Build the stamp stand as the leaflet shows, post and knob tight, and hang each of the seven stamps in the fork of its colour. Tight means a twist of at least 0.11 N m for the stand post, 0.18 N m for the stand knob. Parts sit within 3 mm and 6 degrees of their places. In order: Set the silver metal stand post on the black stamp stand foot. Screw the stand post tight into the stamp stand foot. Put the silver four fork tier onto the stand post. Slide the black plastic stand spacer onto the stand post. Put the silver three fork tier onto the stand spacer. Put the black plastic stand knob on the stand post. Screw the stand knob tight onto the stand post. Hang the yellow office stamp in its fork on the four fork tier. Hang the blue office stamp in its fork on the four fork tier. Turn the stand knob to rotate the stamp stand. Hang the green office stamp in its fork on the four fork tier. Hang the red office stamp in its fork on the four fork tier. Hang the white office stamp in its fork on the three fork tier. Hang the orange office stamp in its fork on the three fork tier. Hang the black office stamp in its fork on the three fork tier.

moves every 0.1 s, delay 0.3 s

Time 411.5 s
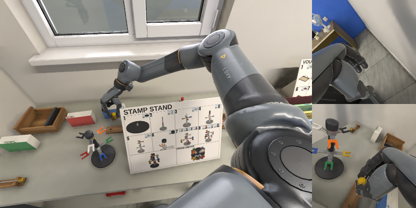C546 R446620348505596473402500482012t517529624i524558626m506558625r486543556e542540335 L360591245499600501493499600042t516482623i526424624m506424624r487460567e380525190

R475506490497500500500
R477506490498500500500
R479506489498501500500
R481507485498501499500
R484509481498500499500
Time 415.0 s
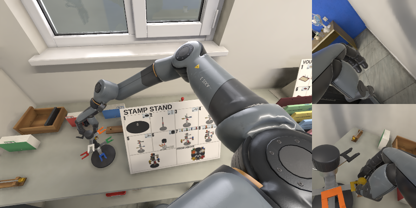C546 R425628326504593463401500489012t517529624i524558626m506558625r486543556e524547334 L360591245499600501493499600042t516482623i526424624m506424624r487460567e380525190

R503501497
R502501498t501510498i499490496m500499499
hold
R501500499
hold
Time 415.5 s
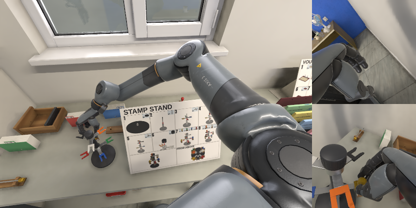C546 R426628325504593463401500489012t517529624i524558626m506558625r486543556e526546334 L360591245499600501493499600042t516482623i526424624m506424624r487460567e380525190

hold
R500500500t502509498i499493498
Rt501503499i500497499
Rt500499500i500501500m500501500
Rt500499500
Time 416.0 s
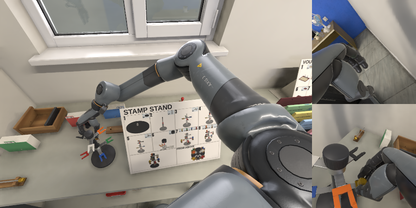C546 R427628324504593463401500489013t516528624i524557625m506558624r486543556e526546334 L360591245499600501493499600042t516482623i526424624m506424624r487460567e380525190

Rt500498500i500502500m500503500
Rt500498500i500502500m500503500
Rt500495499i501506499m500507500r500500501
Rt501496500i501510500m500510501r500499505
Rt501499500i501508500m500511501
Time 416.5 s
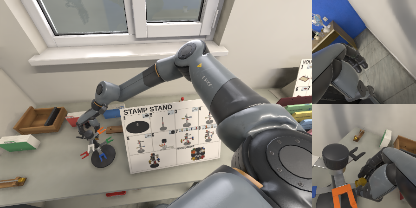C546 R427628324504593463401500489016t515526624i525559625m506559624r486543556e526546334 L360591245499600501493499600042t516482623i526424624m506424624r487460567e380525190

Rt501502500m500510501r500499505
Rt501503500r500499505
Rm500499500r500499505
Rm500496500r500499504
Rt500501500
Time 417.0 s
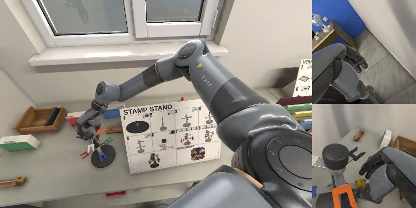C546 R427628324504593463401500489030t516523624i525568625m506571625r487542561e526546334 L360591245499600501493499600042t516482623i526424624m506424624r487460567e380525190

hold
Rm500499500
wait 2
R500498500
R500496501
R499493501
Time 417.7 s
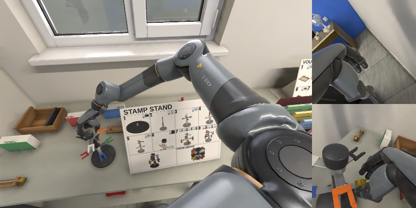C546 R427628324504593463401500489026t517525624i525568625m506568625r487540566e526546334 L360591245499600501493499600042t516482623i526424624m506424624r487460567e380525190

R498492502
R497491504
R496489505
R495489506
R494489507501499500500
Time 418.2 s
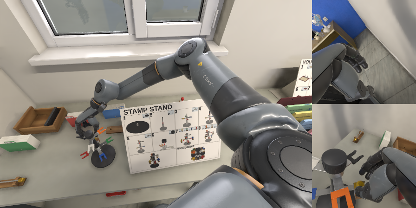C546 R426626325504593463401500489026t517525624i525568625m506568625r487540566e526545334 L360591245499600501493499600042t516482623i526424624m506424624r487460567e380525190

R494490506502498501500
R495490506503497501500
R496491505
R496492505502498500500
R497495504
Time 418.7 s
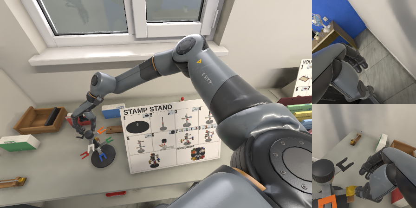C546 R423620328504593464401500487026t517525624i525568625m506568625r487540566e524542334 L360591245499600501493499600042t516482623i526424624m506424624r487460567e380525190

R498497503501499501500
hold
hold
hold
R498495501501498500500t500498500i500502500m500503500
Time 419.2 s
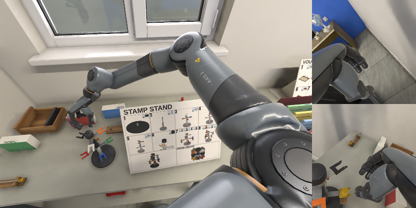C546 R422617331505594468401500484026t517525624i525568625m506568625r487540566e522541333 L360591245499600501493499600042t516482623i526424624m506424624r487460567e380525190

R496490503503495500500
R495485503504493501500t500498500m500502500
R497480502504491501500
R501474500505488501500
R506469498505486502500
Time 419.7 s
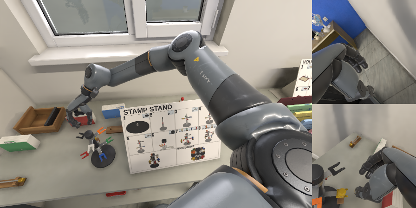C546 R420614332506595471402500479030t517524624i526570625m506571625r487540566e521540333 L360591245499600501493499600042t516482623i526424624m506424624r487460567e380525190

R510467495505485502500
R513468492505485502500e507479497
R515471492505485502500
R516475491504485502500
R519479490503484502500
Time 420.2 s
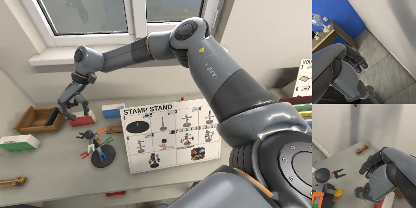C546 R423598331508598482410499455031t517523624i526570625m506571625r487540567e521533331 L360591245499600501493499600042t516482623i526424624m506424624r487460567e380525190

R523483489502484501500
R528485487501484501500
R533486485500484501500
R537487484500484501500
R539489484501484501500
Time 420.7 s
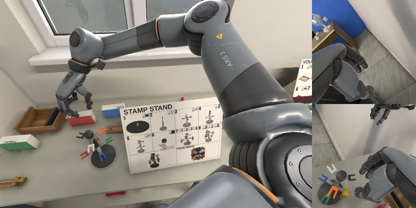C546 R434586325508599491427500431031t517523624i526570625m506571625r487540567e528524330 L360591245499600501493499600042t516482623i526424624m506424624r487460567e380525190

R541492485501484500500
R541494487500484500500
R539497491500485500500
R537499494500487499500e523497495
R537501496499487499500
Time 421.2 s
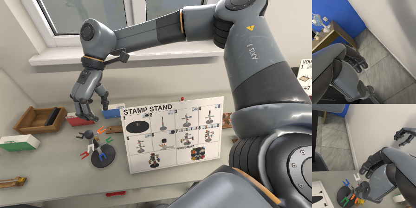C546 R455580317508600496452500412031t517523624i526570625m506571625r487540567e543520330 L360591245499600501493499600042t516482623i526424624m506424624r487460567e380525190

R538502496499487499500
R539503497499488499500
R539504499500488498500
R539504500500488498500
R539504499499488499500
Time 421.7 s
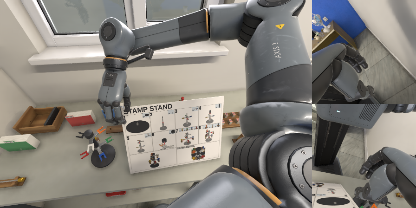C546 R476579314508600498476500403031t517523624i526570625m506571625r487540567e557519327 L360590245499600501493499600042t516482623i526424624m506424624r487460567e380525190

R540504500499488499500e525500489
R541505500500488499500
R540505500500488499500
R539506500500488498500
R539506500500489498500
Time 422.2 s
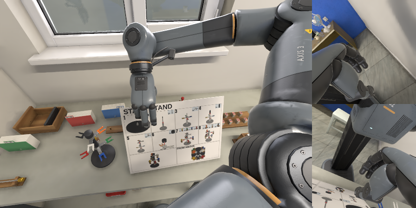C546 R497581314509600500498500400031t517523624i526570625m506571625r487540567e571520323 L360590245499600501493499600042t516482623i526424624m506424624r487460567e380525189

R540505501500489498500
R540505501500490498500
R540506501500491497500
R540507502501491497500
R540508502501491497500
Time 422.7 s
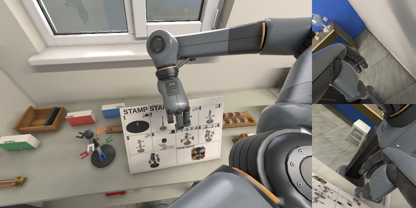C546 R519584314510599503520500402031t517523624i526570625m506571625r487540567e585523314 L360591245499600501493499600042t516482623i526424624m506424624r487460567e380525190

R540508502501491497500
R539508501501491497500
R539509501501491497500
R539510502501491497500
R538511502501491497500
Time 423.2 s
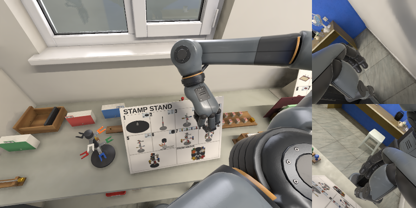C546 R541588315513599506537501407031t517523624i526570625m506571625r487540567e598528302 L360590245499600501493499600042t516482623i526424624m506424624r487460567e380525190

R538512501500491497500
R536512499501491497500e511499470
R534513498501492497500
R534515497501492497500e504490470
R534516496502493497500e501485470
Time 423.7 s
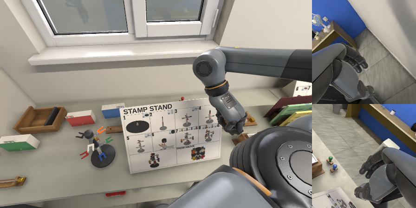C546 R562594315516598510553500415031t517523624i526570625m506571625r487540567e607531286 L360590245499600501493499600042t516482623i526424624m506424624r487460567e380525190

R534518495503494497500e499483472
R534522495503495497500e496482477
R533526494502495497500
R531528493503495497500
R526529492503495497500
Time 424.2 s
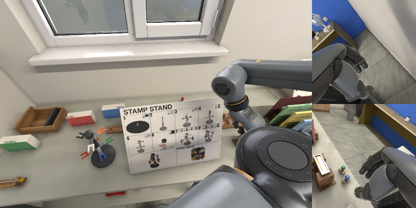C546 R581604313519597516564500423031t517523624i526570625m506571625r487540567e609526270 L360591245499600501493499600042t516482623i526424624m506424624r487460567e380526190

R521530491503495497500
R515532491503497497500
R510533491503498497500e501505519
R507530492502499497500
R504526492502500498500
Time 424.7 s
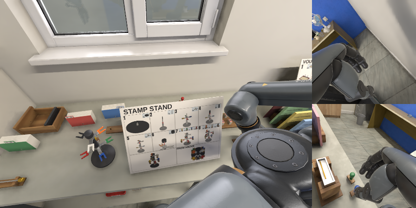C546 R596620309522595523571500429031t517523624i526570625m506571625r487540567e607520265 L360591245499600501493499600042t516482623i526424624m506424624r487460567e380525190

R502521494501500498500
R501514496501500499500
R501507498
hold
R500500500
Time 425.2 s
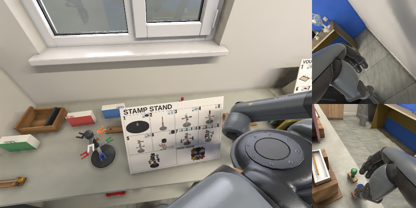C546 R598634305526593526572499430031t517523624i526570625m506571625r487540567e607524277 L360591245499600501493499600042t516482623i526424624m506424624r487460567e380525190

hold
Rt500499500i500501500
R500502500
R500504500
R500506500
R500509499
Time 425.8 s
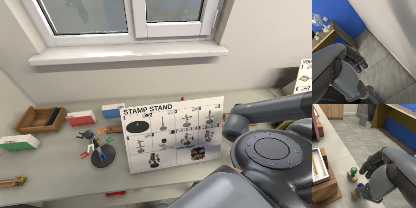C546 R599636305526593527572500430031t517523624i526570625m506571625r487540567e607524278 L360591245499600501493499600042t516482623i526424624m506424624r487460567e380525190

R500511499
R500512499
R500511499
R499509499
R500507499500501499500
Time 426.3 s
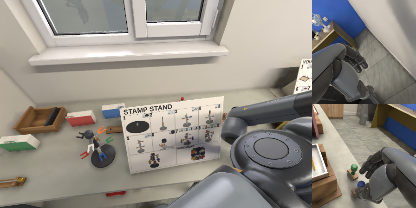C546 R599639305526593527572500430032t517522624i526571625m506571625r487540567e606526283 L360591245499600501493499600042t516482623i526424624m506424624r487460567e380525190

R500505500
R500502500500500500500
hold
hold
hold
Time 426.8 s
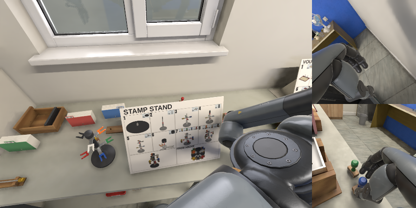C546 R599644305527592527571499430032t517522624i526571625m506571625r487540567e605529289 L360591245499600501493499600042t516482623i526424624m506424624r487460567e380525190

Rt500503500i500496500m500497500
Rt500505500i499493500m500495500
Rt500505500m500495500
Rt500505500i499493500m500495500
Rt500504500i499493500m500495500
